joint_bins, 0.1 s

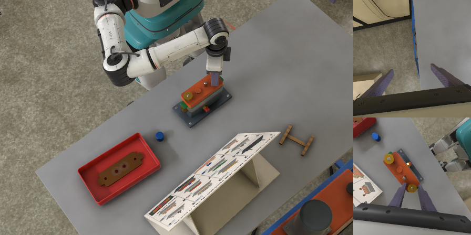R joints 107 31 -85 97 -73 101 -154, 439 -117 1042, 0 0 -100, -68 74 0, 41. L joints -35 134 26 72 129 -86 4, 493 453 1059, 0 0 -100, 0 -100 0, 128. Torso joints 329. Base. Camera 1082 -727 2562, -36 24 -90, 65 76 -6

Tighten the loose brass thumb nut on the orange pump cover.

128 128 128 128 128 128 128 2 128 128 128 128 128 128 128 255 128 128 128 128
